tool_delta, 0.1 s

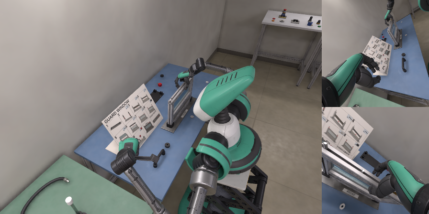R 136 795 1129, 0 100 0, -88 0 48, 41, tips 15 19 124, 24 75 126, 7 75 125, -10 41 61, -22 40 55. L -119 717 523, -1 97 26, 4 26 -96, 16, tips 15 -31 124, 24 -62 125, 6 -62 125, -10 -41 66, -22 -39 60. Base. Camera 1791, -1 65 76, 100 1 0

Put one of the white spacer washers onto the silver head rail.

R500500500500500500501t500499500i500500500m500500500r500500503l500500503 L500500500t500501500i500500500r500500500l500500500 B500500500
